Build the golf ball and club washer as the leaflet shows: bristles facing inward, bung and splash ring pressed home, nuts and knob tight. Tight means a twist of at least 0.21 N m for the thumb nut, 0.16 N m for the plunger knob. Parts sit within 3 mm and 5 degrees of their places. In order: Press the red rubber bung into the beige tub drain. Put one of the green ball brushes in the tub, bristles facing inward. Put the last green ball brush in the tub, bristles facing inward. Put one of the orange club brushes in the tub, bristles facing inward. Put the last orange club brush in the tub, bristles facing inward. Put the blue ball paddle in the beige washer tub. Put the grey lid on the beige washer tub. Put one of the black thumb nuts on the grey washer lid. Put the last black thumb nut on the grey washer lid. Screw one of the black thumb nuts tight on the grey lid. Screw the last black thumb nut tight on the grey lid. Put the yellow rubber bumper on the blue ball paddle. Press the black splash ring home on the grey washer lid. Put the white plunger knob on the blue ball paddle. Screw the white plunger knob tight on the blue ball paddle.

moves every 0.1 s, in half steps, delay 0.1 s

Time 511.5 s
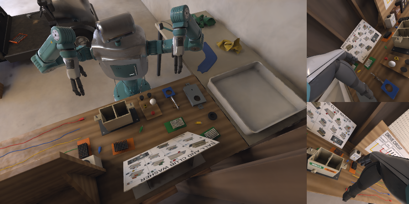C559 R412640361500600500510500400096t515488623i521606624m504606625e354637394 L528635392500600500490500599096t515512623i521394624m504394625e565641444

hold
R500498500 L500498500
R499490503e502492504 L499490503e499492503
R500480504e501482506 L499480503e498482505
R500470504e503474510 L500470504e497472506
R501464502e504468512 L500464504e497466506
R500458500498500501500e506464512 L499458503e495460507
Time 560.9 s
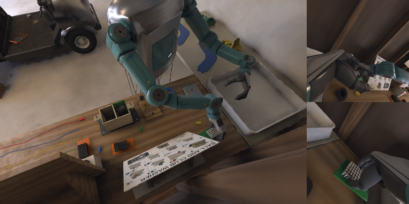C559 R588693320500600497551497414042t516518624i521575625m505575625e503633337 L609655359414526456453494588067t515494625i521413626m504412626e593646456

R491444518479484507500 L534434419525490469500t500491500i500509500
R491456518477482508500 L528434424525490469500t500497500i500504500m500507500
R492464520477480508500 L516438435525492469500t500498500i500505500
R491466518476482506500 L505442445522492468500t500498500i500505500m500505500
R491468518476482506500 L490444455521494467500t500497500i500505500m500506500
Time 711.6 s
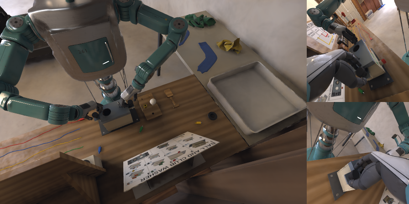C559 R421672334501600500545499589039t515520624i524573625m506574626e347618332 L467672354501600501573499568039t515480624i524426625m506426625e531608422

R500502500498412501500 L498500501500414500500e494572523
R500502500498400501500 L502500499499400498500
R500500500498392501500t500506500i500495500m500494500 L503498496497390499500t500495500i500505500m500506499
R500500500498388501500t500512500i500489500m500488500e590458507 L501496497497386499500t500489500i500510500m500512499
R500500500498414501500t500512500i500488500m500487500e565448504 L502498499497410499500t500489500i500511500m500512500
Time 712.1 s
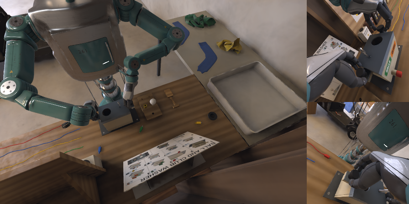C559 R421672334501600501458500591028t515525625i524568625m506569626e369614333 L467672354499600501492499600029t515476624i524431625m507432625e526624421

R501498497498458501500t500502499i499499500m500499499 Lt500499500i499500500m499500500
R499500498498514501500t500508497i499498498m500500498 L500502500502514499500t501494498i499499499m499500498
R499502498498568501500t501515495i498494497m500496496 L500502500502568499500t502487496i499503498m500504497
R500502500500600500500t501516495i499492497m500494497e427510486 L500500500500598500500t502484495i499507498m500507497
R500500500500608500500t502516496i499491498m500492498 L500500500500608500500m500506498
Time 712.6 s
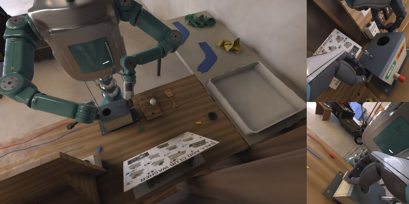C559 R421672334500600500479500598023t515528624i524566625m506565624e365611332 L467672354500600501513499599023t516472624i524433624m506434624e528621424

R500500500500602500500 L498500501500604500500t500485496i499508499m500507498e523438510
R501500502502592499500 L500500500499594503500e514428488
R499500503502586499500 L502500499499584503500i499508498m500508498
R498500501502584499500 L502500499500582500500
R501500502502584499500t503518495m499494498 L500500500500584500500
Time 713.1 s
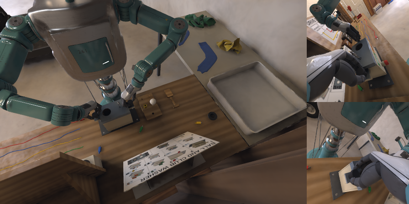C559 R421672334500600500560500580022t514528624i524565625m507564625e343613331 L467672354500600500583500557023t516472624i524434625m506435625e530609422

R501500502502584499500 L500500500500586500500
R501500502500584500500 L500500500500588500500
R501500502500586500500 L500500500500588500500
R501502502500584500500 L500500500500586500500e456504437
R500502504500582500500e471512513 L500500500500584500500
